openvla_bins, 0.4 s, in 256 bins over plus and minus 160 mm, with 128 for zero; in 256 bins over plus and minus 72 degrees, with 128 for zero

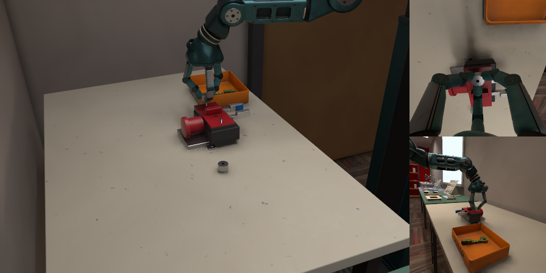R 3 -112 1094, 3 87 49, 96 11 -25, 17, tips 0 -17 149, 15 8 150, -14 8 149. Base. Camera 535, -3 -87 -49

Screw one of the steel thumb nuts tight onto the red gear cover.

128 135 132 128 130 129 66 128 128 128 128 128 128 128 128 128 128 128 128
